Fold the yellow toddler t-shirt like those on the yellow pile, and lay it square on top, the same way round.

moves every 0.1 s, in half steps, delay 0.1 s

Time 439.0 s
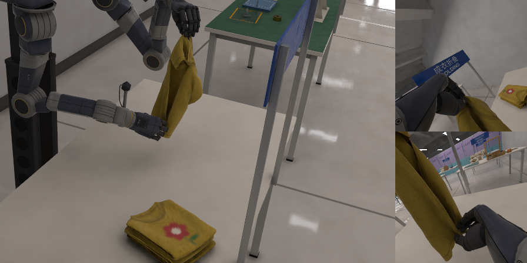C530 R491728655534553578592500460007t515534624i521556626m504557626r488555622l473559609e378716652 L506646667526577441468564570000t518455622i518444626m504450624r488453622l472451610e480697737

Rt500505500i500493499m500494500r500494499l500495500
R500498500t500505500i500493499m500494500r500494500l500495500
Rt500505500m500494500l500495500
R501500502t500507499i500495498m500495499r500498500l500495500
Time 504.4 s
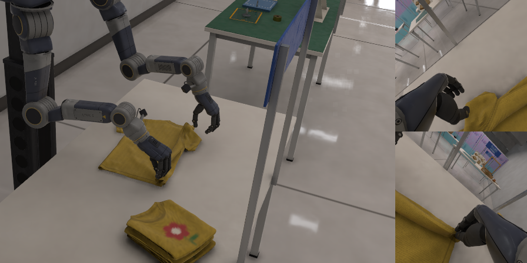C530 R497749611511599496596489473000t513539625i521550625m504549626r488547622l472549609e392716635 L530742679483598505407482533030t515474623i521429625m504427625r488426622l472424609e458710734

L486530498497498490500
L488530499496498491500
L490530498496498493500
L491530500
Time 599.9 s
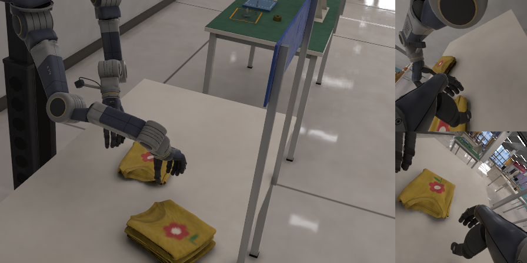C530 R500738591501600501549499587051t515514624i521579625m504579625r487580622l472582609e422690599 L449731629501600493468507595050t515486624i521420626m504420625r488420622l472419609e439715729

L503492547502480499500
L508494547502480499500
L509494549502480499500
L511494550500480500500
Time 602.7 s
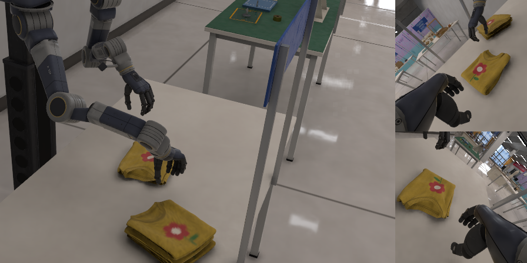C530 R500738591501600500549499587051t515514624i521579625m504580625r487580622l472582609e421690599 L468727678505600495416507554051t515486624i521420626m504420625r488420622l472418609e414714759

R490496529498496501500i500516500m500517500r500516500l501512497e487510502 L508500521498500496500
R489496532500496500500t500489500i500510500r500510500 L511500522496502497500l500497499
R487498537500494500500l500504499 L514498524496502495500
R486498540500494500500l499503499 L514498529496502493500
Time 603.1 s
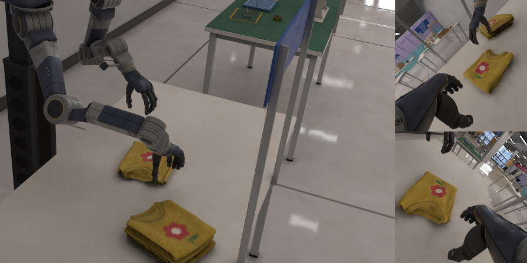C530 R498737598501600500546500589085t515497624i521597625m504597625r487597622l473595606e418694601 L471728682508599493417510555070t515495624i521411626m504411625r488411622l472410609e409712762

R485498543498494501500 L515500531496504493500
R483498546498494501500 L516502532495504494500
R482500549500492500500 L519502533495502494500
R481500552500492500500 L519502535496502491500
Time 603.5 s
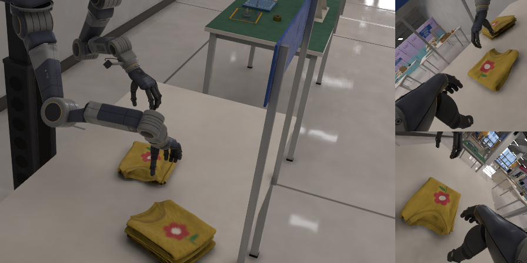C530 R495737608500600499542501591086t515496624i521597625m504598625r487597622l472598606e415698604 L475728688512599490419516557070t515496624i521410626m504411625r488411622l472410609e402708767

R481500552500492500500 L519502535496504491500
R479502553500492500500 L520502537494504492500
R476504556498492501500 L523504538494504492500
R474508562498492501500 L523504538494504492500
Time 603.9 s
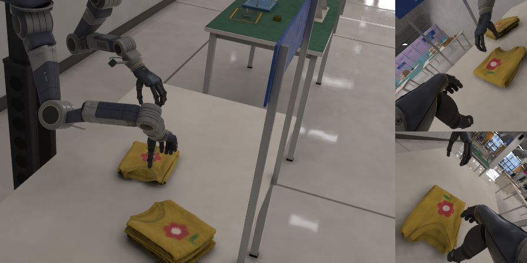C530 R491738619501600498536501593086t515496624i521597625m504598625r487597622l472598606e412703609 L481728696518597485422523558070t515496624i521410626m504411625r488411622l472410609e396703772

R472512561500492500500 L523502538494504492500
R473514558500494500500 L522504536494504492500
R477516549498494501500 L524504535494504492500
R482516540500492500500 L526504534493506490500
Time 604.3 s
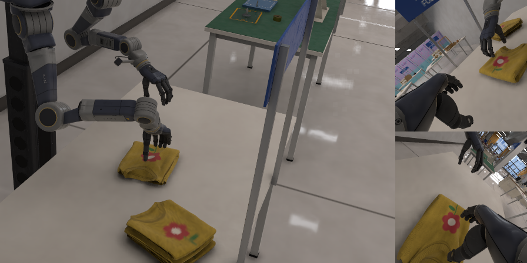C530 R486741632500600497531503595086t515496624i521597625m504598625r487597622l472598606e408707614 L486729703523595480425530559070t515496624i521410626m504411625r488411622l472410609e395699778

R486516527500492500500 L527506532494506492500
R492514515 L526506530494504492500
R495514507500498500500 L525506528494504492500
R495516504 L524506526495504494500
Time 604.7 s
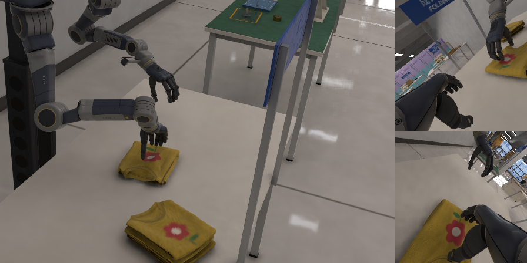C530 R484744637500600497527503596086t515496624i521597625m504598625r487597622l472598606e406709616 L493730710528593474430538560070t515496624i521410626m504411625r488411622l472410609e400695787

R497516504 L522506523495504494500
R496516502 L519506520496502493500
R496514502 L516506519496502493500
R498512501500500500500 L517504516497502495500
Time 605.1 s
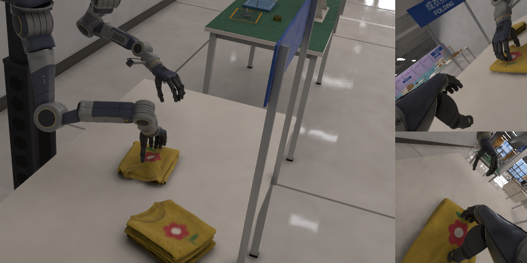C530 R483748638500600497527503596086t515496624i521597625m504598625r487597622l472598606e405709617 L498732715531590470433543561070t515496624i521410626m504411625r488411622l472410609e407689796

R498510501 L513504514496502495500
R497510499 L510502511496502495500
L506500508
hold
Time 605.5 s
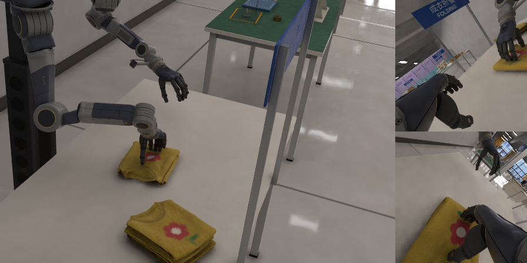C530 R483751638500600497527503596086t515496624i521597625m504598625r487597622l472598606e405709618 L502732717533588467436547561070t515496624i521410626m504411625r488411622l472410609e414683803

L497500499
hold
hold
hold
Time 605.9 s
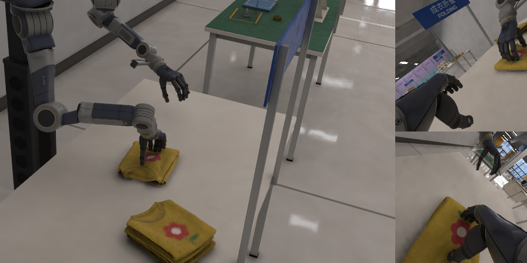C530 R483751638500600497527503596086t515496624i521597625m504598625r487597622l472598606e405709618 L502733717533588467436547561070t515496624i521410626m504411625r488411622l472410609e414683803

hold
R499500498
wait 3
R498502501
R498506501
R498510501
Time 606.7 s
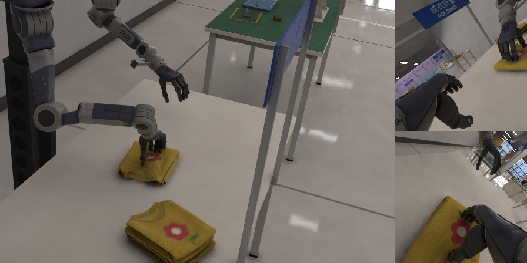C530 R483752638500600497527503596086t515496624i521597625m504598625r487597622l472598606e405709618 L502733717533588467436547561070t515496624i521410626m504411625r488411622l472410609e414683803

R497512499
R497514499
R497514499
R498510501
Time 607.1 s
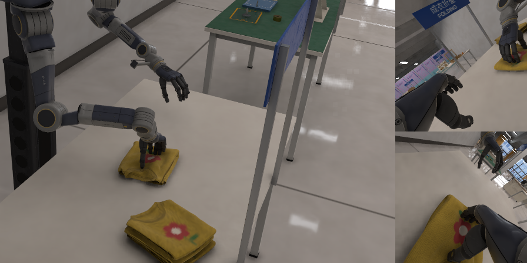C530 R483755638500600497527503596086t515496624i521597625m504598625r487597622l472598606e405710618 L502733717533588467436547561070t515496624i521410626m504411625r488411622l472410609e414683803

R498508501
Rm501500500
hold
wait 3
Ri500501500
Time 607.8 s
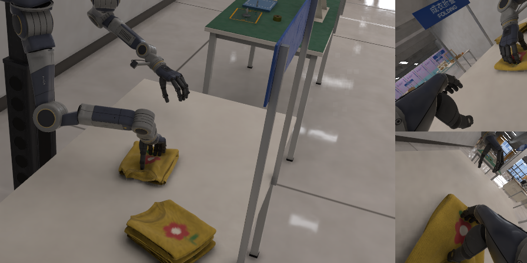C530 R484755638500600497527503596086t515496624i521598625m504597625r487598621l472598606e405710618 L502733717533588467436547561070t515496624i521410626m504411625r488411622l472410609e414683803

Rt501501500r500501499
hold
hold
hold
hold
Rr500500501
hold
Rm500501501
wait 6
Ri500499500
Rm500501500
R500504500498504501500
R503504501498508501500
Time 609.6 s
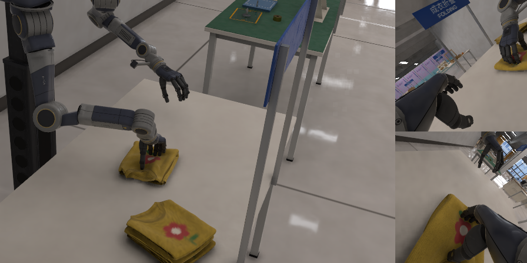C530 R484755638500600497528503596086t515496624i521597625m504597626r487598622l472598606e405710618 L502733717533588467436547561070t515496624i521410626m504411625r488411622l472410609e414683803

R504504503500512500500
R506504504500514500500t500500501
R506502504498514501500t500500501i500501500
R506502504498516501500t500501500m500500499
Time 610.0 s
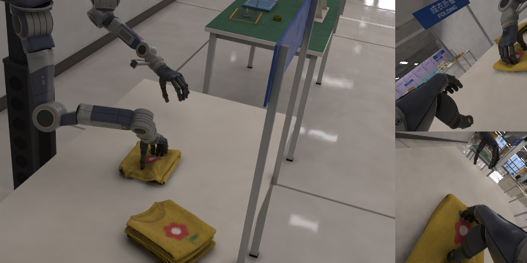C530 R485755639500600497537503593087t515496625i521597625m504597626r487598622l472598606e404711620 L502733717533588467436547561070t515496624i521410626m504411625r488411622l472410609e414683803

R508504503500518500500t500499499l500503499
R508504503500518500500t500503501i500497501m500499500r500494500l500497502
R509502505498520501500t500510502i500493501m500497501r500493500l501494503
R509502505498522501500t500510502r500493500
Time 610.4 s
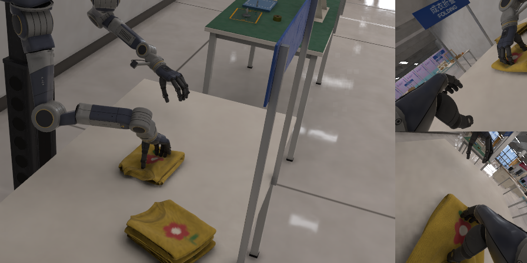C530 R487755640500600497549503587083t515497625i521595626m505596625r487594622l472596607e403712622 L502733717533588467436547561070t515496624i521410626m504411625r488411622l472410609e414683803

R511504504500524500500t500510500i500494500m500497500
R511504504500524500500
R513504503500524500500t501502500i500499500m499500500l499500500
R513504505500524500500t501500500i500499500m499499501r500497500l499498501e493502504
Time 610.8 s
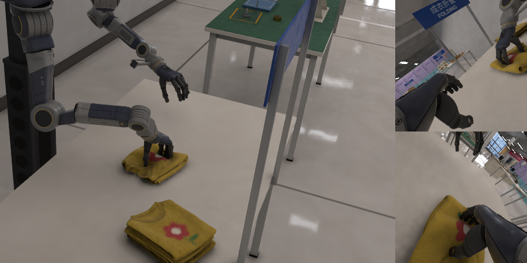C530 R490755640499600498564502577072t515504625i521590626m505592625r487591622l473591608e401713624 L502733717533588467436547561070t515496624i521410626m504411625r488411622l472410609e414683803

R512504505500526500500t501499500r500496500
R511504504500526500500t500499499
R511502504498526501500i500501499m500501500l500499500
R513504505498528501500t500499500
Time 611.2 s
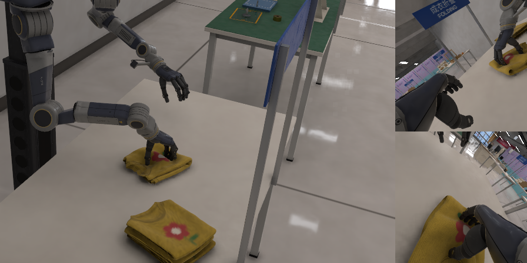C530 R493755641498600497577503564074t514501625i521589626m504591625r488587622l472589609e400713625 L502733717533588467436547561070t515496624i521410626m504411625r488411622l472410609e414683803

R513504505500528500500t501501500i500500499m500501500r500498500l500499500
R511502504500528500500i500499500m499500500l500499500
R511502504500528500500t501502500
R513502503500528500500r500498500
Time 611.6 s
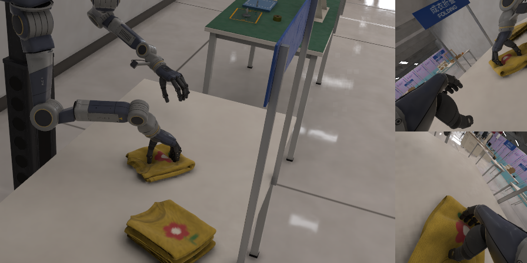C530 R496755642498600498589503546074t515501625i521589625m504590625r488586622l472587609e400714628 L502733717533588467436547561070t515496624i521410626m504411625r488411622l472410609e414683803

R511502504500526500500l500499500
R511502504500526500500
R511502504500526500500
R511502504500524500500
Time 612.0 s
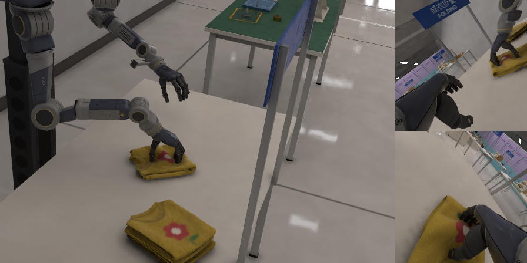C530 R499755643498600498596502528074t515501624i521589625m504590625r488585622l472586609e400714629 L502733717533588467436547561070t515496624i521410626m504411625r488411622l472410609e414683803

R508502503500522500500
R507502501500520500500
R507502501500520500500
R507502501500518500500
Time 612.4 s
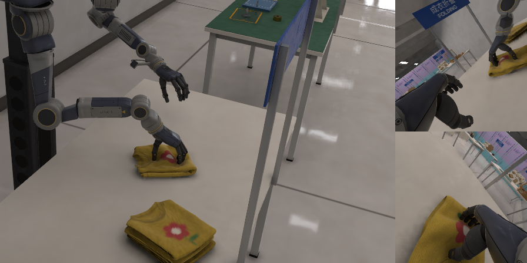C530 R502755644498600499599502513074t515501624i521589625m504590625r488585622l472586609e401714630 L502733717533588467436547561070t515496624i521410626m504411625r488411622l472410609e414683803

R507502501500516500500
R505502502501516502500
R504502500501514502500
R502502499500510500500
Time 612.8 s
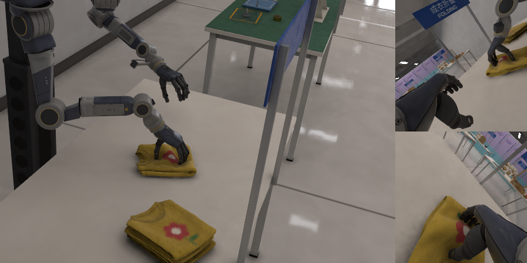C530 R503755644497600499600503502074t515501624i521589625m504590625r488585622l472586609e403714630 L502733717533588467436547561070t515496624i521410626m504411625r488411622l472410609e414683803

R500502500
hold
hold
R499504498500504500500
R502504499500508500500t501500500i500501500m500502500r500502500l500502499
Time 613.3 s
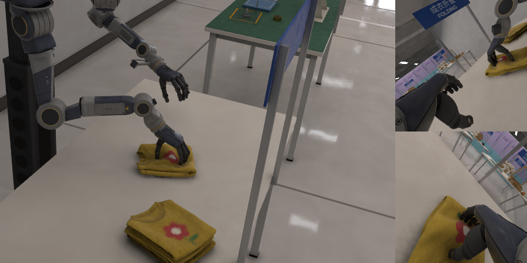C530 R504755644498600499600502500074t515501624i521589625m504590625r488585622l472586609e403714631 L502733717533588467436547561070t515496624i521410626m504411625r488411622l472410609e414683803

R502502499501510502500t500497500i500506500m500505500r500508500l500507498
R504502498501512502500t500495500i500510500m500509500r500513500l501509497
R505502497500514500500t501495500i500509500m500509501r500513500l500511496
R505502497500516500500t501496500i500507500m500507501
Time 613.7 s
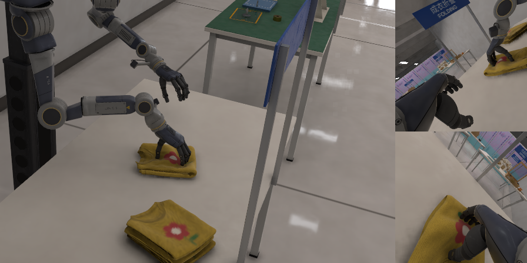C530 R505755644497600499600502492084t514497624i521596625m504595625r488594622l473594607e404714631 L502733717533588467436547561070t515496624i521410626m504411625r488411622l472410609e414683803

R505502497500518500500t501497500i500504500m500505501
R507502496501518502500t501498500i500503500m500504500
R509502496501520502500
R509502496500520500500t501500500r500498500l500499501
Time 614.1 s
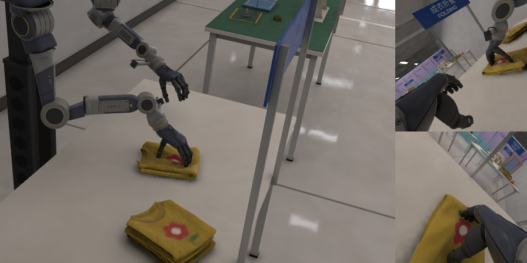C530 R507755644497600500598503479092t514493624i521601625m504600626r488600622l472599605e407713631 L502733717533588467436547561070t515496624i521410626m504411625r488411622l472410609e414683803

R507502496500520500500t501506501i500496501m500499500r500495500l500497502
R507502496500520500500t501512502i500493501m500497500
R507502496501518502500t501515502i500492501m500496500
R505502496501516502500t500511501m500497500l500498501
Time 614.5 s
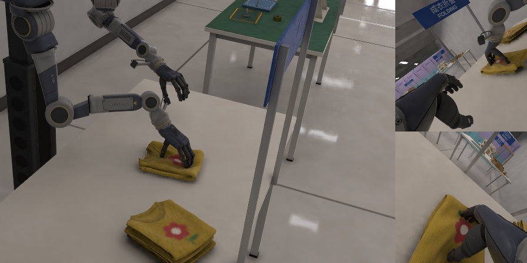C530 R509755643498600500594502465083t515499625i521597626m504598625r488596622l472597606e410712632 L502733717533588467436547561070t515496624i521410626m504411625r488411622l472410609e414683803

R505502496500516500500t500504500i500498500r500498500
R505502496500514500500t500499499r500498500l500498501
R503502496500510500500t501497499r500497500l500498501
R501502497500508500500t501497499
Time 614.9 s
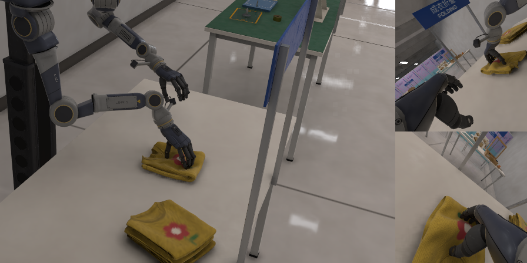C530 R511755643497600500590503456076t514504625i521594626m504595625r488594622l472595607e413711632 L502733717533588467436547561070t515496624i521410626m504411625r488411622l472410609e414683803

R501502497500506500500r500497500l500498501
R499502498i500500499m499500500
Rt501499500
Rm500499500r500498500l500499500
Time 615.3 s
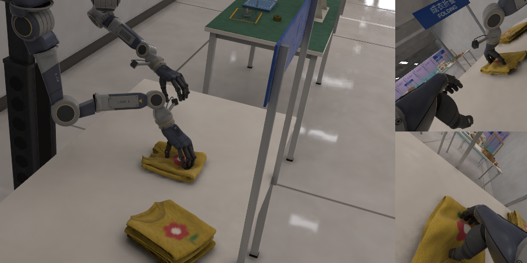C530 R511755643498600500588502453078t514501625i521594626m504595625r488591622l472592608e413711632 L502733717533588467436547561070t515496624i521410626m504411625r488411622l472410609e414683803

Rt501500500
Rl500499500
B495500500
Rr500499500 B485500500
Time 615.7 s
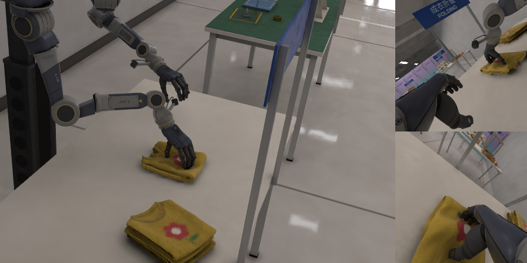C530 R511755643498600500588502453079t514501625i521594625m504595625r488590622l472591608e413711632 L502733717533588467436547561070t515496624i521410626m504411625r488411622l472410609e413683803

Ri500499500 B474500500
B464500500
B456500500
Rr500499500 B448500500
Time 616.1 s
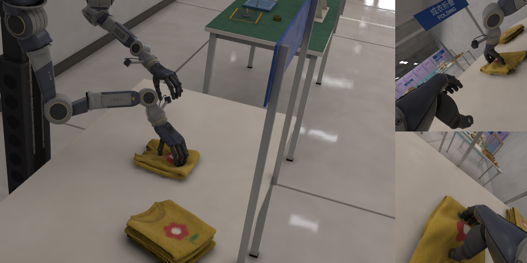C530 R500755647498600500588502453078t515501625i521594625m504595625r488590622l472591608e398711638 L490733722533588467436547561070t515496624i521410626m504411625r488411622l472410609e399682809

Rm500499500 B442500501
B438500501
B436500500
Rl500499501 B435500500
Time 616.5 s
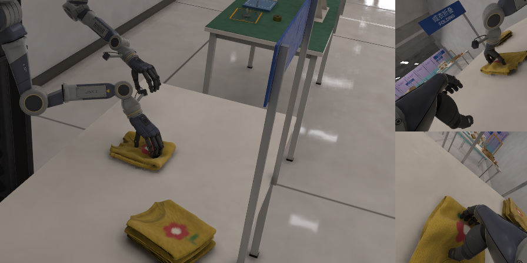C530 R476755658498600500588502453078t515501625i521594625m504594625r488589622l472591608e374711649 L466733733533588467436547561070t515496624i521410626m504411625r488411622l472410609e374683820

B435500500
B438500500
B442500500
B448500501
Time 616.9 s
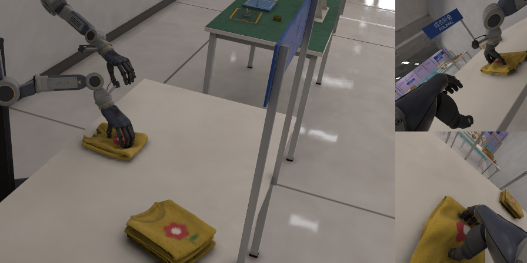C530 R449755669498600500588502453078t515501625i521594625m504594625r488589622l472590609e349711660 L440732744534588467436547561070t515496624i521410626m504411625r488411622l472410609e349683830

B455500501
B464500500
R501502497501500502500 B473500500
B483500500
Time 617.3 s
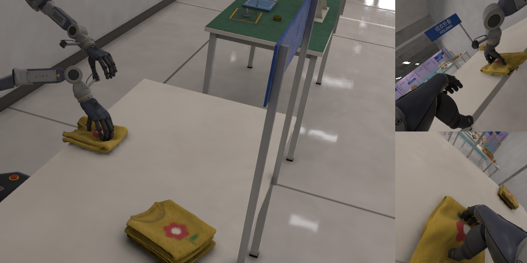C530 R432755677498600500588502453078t515501625i521594625m504594625r488589622l472590609e333711666 L422732752534588467436547560070t515496624i521410626m504411625r488411622l472410609e333683837

Rr500499500
hold
hold
hold
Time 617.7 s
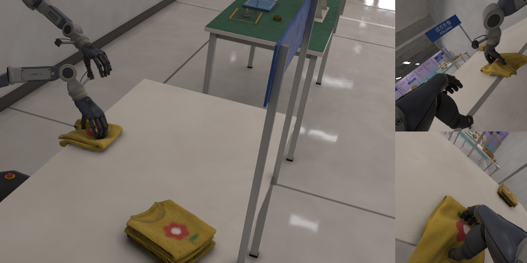C530 R430755678497600501588503453078t515501625i521594625m504593625r488589622l472590609e332711667 L420733753534588467436547560070t515496624i521410626m504411625r488411622l472410609e332683838

R496500500
hold
hold
hold
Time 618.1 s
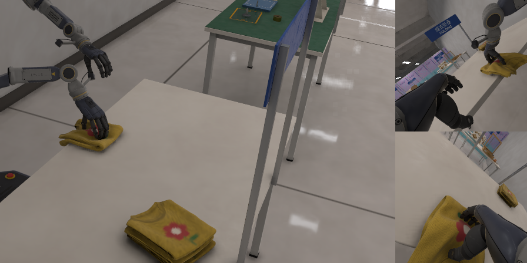C530 R430755678497600500588503453078t515501625i521594625m504594625r488588622l472590609e332711667 L420733753534588467436547560070t515496624i521410626m504411625r488411622l472410609e332683838

hold
hold
R497498499 L495500494499500498500t500504500i500496500m500496500r500495500l500495498
L492502488496500497500t500512500i500488500m500488500r500487500l500490495
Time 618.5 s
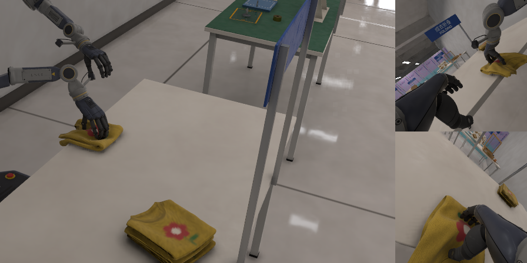C530 R430755678497600500588503453078t515501625i521594625m504594625r488588622l472590609e332711667 L420733752534588467436547560070t515496624i521410626m504411625r488411622l472410609e332683837

L493504486496500495500t500512500i500491500m500488500
L491506482495502494500i500493500l499491496
L492506479495502494500
L489508478495502494500i500498500r500499500
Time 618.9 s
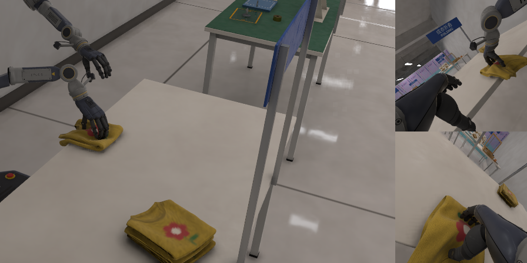C530 R430755678497600501588503453078t515501625i521594625m504594625r488588622l472590609e332711667 L419734749536586463438552559094t515508624i521399626m504398625r488398622l473401605e334683838

L489510477494502492500i500499500
L489510477494502492500
L487512473491502491500
L487514473491502491500
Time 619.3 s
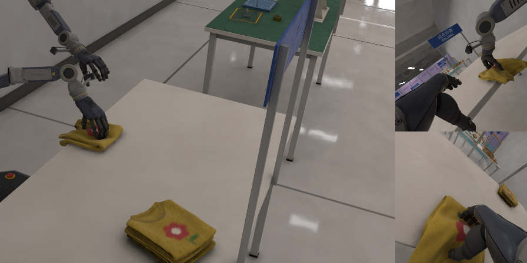C530 R430755678497600501588503453078t515501625i521594625m504594625r488588622l472590609e332711667 L417736744541581459442558557095t515508624i521398625m504398625r487397622l472398604e339683839

L486514471491502491500
L484516472491502491500
L484518472490500489500
L484520472490500489500
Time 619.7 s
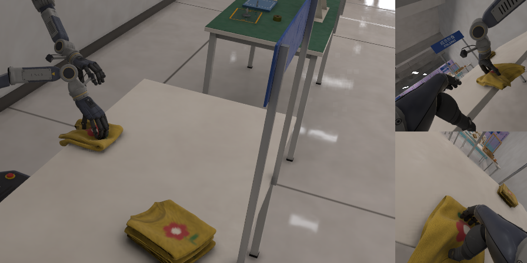C530 R430755678497600501588503453078t515501625i521594625m504594625r488588622l472590609e332711667 L414740738546575452447566553095t515508624i521398625m504398625r487397622l472398604e343686837

L482522473490502489500
L481522474490502489500
L481524474490502489500e524522481
L481526474489502487500
